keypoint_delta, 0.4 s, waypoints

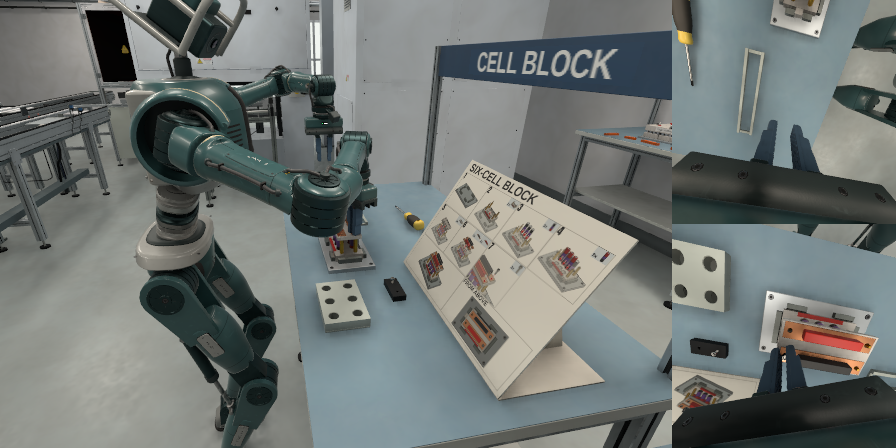R 44 388 816, 0 100 0, -57 0 82, 8. L -39 283 1121, 0 100 0, -98 0 -18, 20. Base. Camera 484, 0 42 91, 100 1 0

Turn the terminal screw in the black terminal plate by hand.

R502500498522500503478500497 L500500500500500500500500500 B500500500
